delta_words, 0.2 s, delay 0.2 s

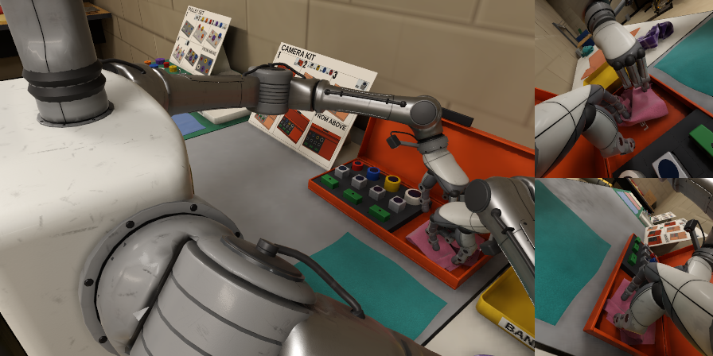R 363 545 538, 15 99 9, -52 0 85, 15, tips 15 28 134, 16 73 135, 7 47 79, -11 44 71. L 384 540 653, 0 100 1, -52 -1 85, 38, tips 14 -24 134, 26 -77 135, 7 -78 136, -11 -43 71. Base. Camera 585, 0 56 83, 100 0 0

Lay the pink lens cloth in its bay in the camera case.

R up 31 near 1 tipnear 1 cw 3 tipleft 2 open 1t500500500i499500500m500500500r500500500 L left 4 up 30 away 3 ccw 3 open 1t500500500i500500501m500500500r500500500 B500500500
